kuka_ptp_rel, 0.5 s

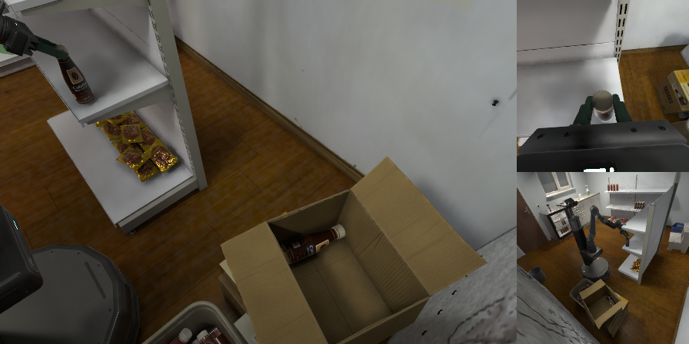R joints -53 26 104 -63 38 100, 498 321 854, 69 0 -72, 0 -100 1, 35. Torso joints 255. Camera 398 -643 1328, 40 46 -79, 75 -66 0

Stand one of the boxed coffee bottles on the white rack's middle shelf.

PTP_REL {A1 0.42, A2 0.62, A3 0.34, A4 -1.66, A5 -0.87, A6 1.56}
GRIP(64.0)
